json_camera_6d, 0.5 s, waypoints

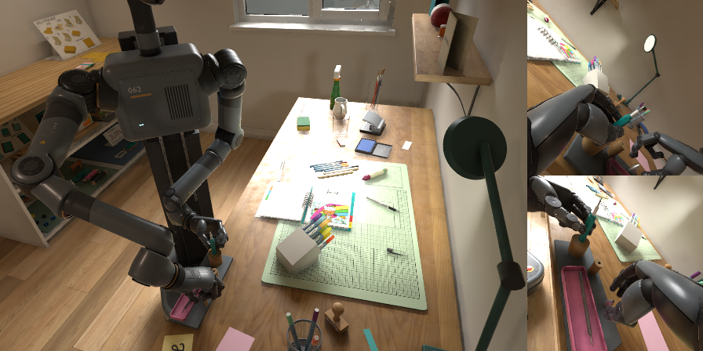R -162 327 947, 6 81 59, 91 -28 30, 30, tips 17 25 124, 26 71 125, 6 70 124, -13 40 66. L -152 206 1048, 21 57 -79, -98 17 -14, 7, tips 17 -34 123, 25 -58 124, 6 -58 124, -14 -43 56. Base. Camera 863, -5 -80 -59
{"right": {"position": [-0.162, 0.327, 0.947], "rotation": [-0.408, -0.519, 0.751, 0.911, -0.282, 0.300], "gripper": 0.030, "thumb": [0.017, 0.025, 0.124], "index": [0.026, 0.071, 0.125], "middle": [0.006, 0.070, 0.124], "ring": [-0.013, 0.040, 0.066]}, "left": {"position": [-0.152, 0.206, 1.048], "rotation": [-0.055, -0.801, -0.596, -0.976, 0.169, -0.137], "gripper": 0.007, "thumb": [0.017, -0.034, 0.123], "index": [0.025, -0.058, 0.124], "middle": [0.006, -0.058, 0.124], "ring": [-0.014, -0.043, 0.056]}, "base": [0.000, 0.000, 0.000]}

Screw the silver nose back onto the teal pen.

{"right": {"position": [-0.162, 0.337, 0.953], "rotation": [-0.407, -0.517, 0.753, 0.912, -0.282, 0.299], "gripper": 0.028, "thumb": [0.017, 0.024, 0.124], "index": [0.026, 0.069, 0.125], "middle": [0.006, 0.069, 0.125], "ring": [-0.013, 0.040, 0.067]}, "left": {"position": [-0.153, 0.207, 1.048], "rotation": [-0.053, -0.801, -0.596, -0.976, 0.167, -0.138], "gripper": 0.000, "thumb": [0.020, -0.059, 0.113], "index": [0.024, -0.049, 0.120], "middle": [0.006, -0.041, 0.114], "ring": [-0.013, -0.043, 0.056]}, "base": [0.000, 0.000, 0.000]}
